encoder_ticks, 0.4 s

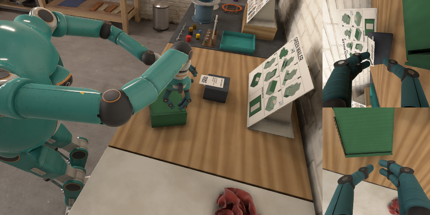R joints 103 47 -69 75 91 -94 52, 585 -133 136, 0 0 -100, 100 -3 0, 12, tips 0 -15 145, 12 14 146, -12 14 147. L joints 69 51 -61 88 -5 -24 79, 718 117 80, 87 -41 -27, -25 11 -96, 28, tips 0 23 145, 12 -22 147, -12 -22 146. Torso joints 432. Base. Camera 423 -755 742, 12 71 -70, 99 -15 1
3223,2584,1259,2903,3084,984,2640,12,0,-15,145,12,14,146,-12,14,147,2838,2632,1354,3047,1991,1769,2950,28,0,23,145,12,-22,147,-12,-22,146,432,0,0,2048

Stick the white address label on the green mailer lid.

3222,2584,1259,2903,3085,984,2640,12,0,-15,145,12,14,146,-12,14,147,2853,2616,1347,3009,1999,1791,2942,28,0,23,145,12,-22,147,-12,-22,146,432,0,0,2048
